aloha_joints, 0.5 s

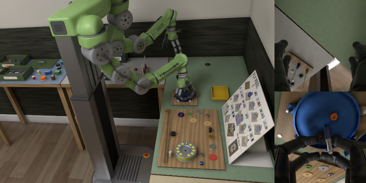R joints -47 28 3 69 123 127 146, 453 128 26, 11 -17 -98, 83 55 0, 1, tips 18 -9 129, 18 8 129, -18 8 129, -18 -8 129. L joints 49 -27 90 52 116 153 -158, 333 485 179, 0 0 -100, 70 -71 0, 126, tips 18 74 147, 18 -74 147, -18 -74 147, -18 74 147. Torso joints 747. Base. Camera 538 -1178 1041, -24 78 -58, 97 21 -12
[0.852, -0.479, 1.565, 0.915, 2.027, 2.663, -2.760, 1.00, 0.018, 0.074, 0.147, 0.018, -0.074, 0.147, -0.018, -0.074, 0.147, -0.018, 0.074, 0.147, -0.820, 0.482, 0.056, 1.197, 2.146, 2.222, 2.547, 0.01, 0.018, -0.009, 0.129, 0.018, 0.008, 0.129, -0.018, 0.008, 0.129, -0.018, -0.008, 0.129, 0.747, 0.000, 0.000, 0.000]

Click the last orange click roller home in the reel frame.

[0.852, -0.478, 1.562, 0.916, 2.028, 2.662, -2.759, 1.00, 0.018, 0.074, 0.147, 0.018, -0.074, 0.147, -0.018, -0.074, 0.147, -0.018, 0.074, 0.147, -0.820, 0.483, 0.055, 1.195, 2.145, 2.221, 2.549, 0.10, 0.018, -0.014, 0.131, 0.018, 0.015, 0.131, -0.018, 0.014, 0.130, -0.018, -0.014, 0.131, 0.748, 0.000, 0.000, 0.000]
